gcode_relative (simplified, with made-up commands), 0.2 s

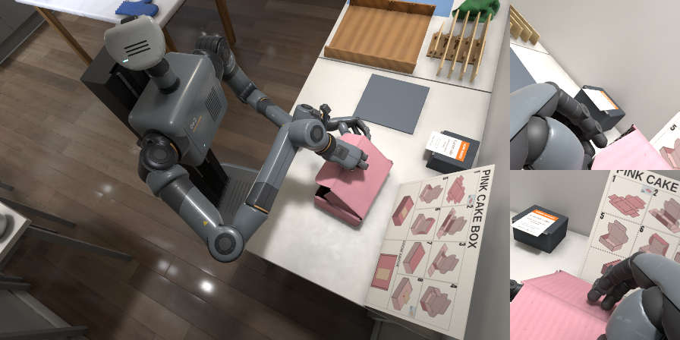R 582 15 968, 5 34 -94, 97 -24 -3, 57, tips 16 10 123, 27 83 125, 6 85 125, -13 40 67. L 617 108 917, 74 -63 -24, -65 -76 0, 14, tips 19 -30 124, 25 -61 124, 6 -60 125, -14 -43 57. Base. Camera 563 -433 1768, -28 37 -89, 93 32 -17

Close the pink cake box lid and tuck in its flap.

T1 G91 G1 X0.0 Y0.0 Z0.0 A0.0 B0.0 C0.0 S55.4
T1 M100 (middle) 0.0 -1.0 0.0
T2 G91 G1 X-13.4 Y11.5 Z3.5 A0.0 B0.0 C0.0 S40.6
T2 M100 (thumb) -1.4 5.9 0.1
T2 M100 (index) 0.4 -7.5 -0.1
T2 M100 (middle) 0.0 -6.9 -0.4
T2 M100 (ring) 0.0 0.0 1.0
